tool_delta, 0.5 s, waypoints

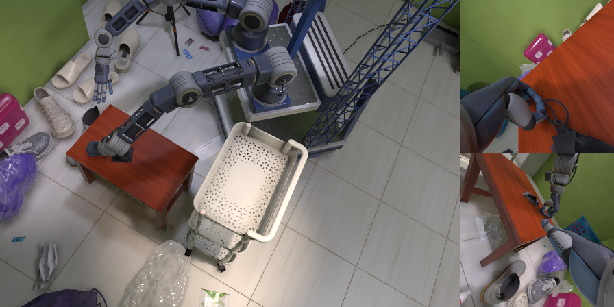R -307 1449 927, 1 99 -11, -8 -10 -99, 27, tips 47 87 62, 22 122 80, 4 131 84, -14 119 86. L -306 1491 641, 0 100 1, 98 0 -21, 0, tips 14 -32 90, 16 -42 91, 5 -37 55, -8 -35 49. Camera 1842, 14 90 41, 99 -16 0

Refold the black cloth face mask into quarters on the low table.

R500500500500500500499i500500500m500500501r500502496 L500500500500500500507t500506500i498489500m500500507r500502506
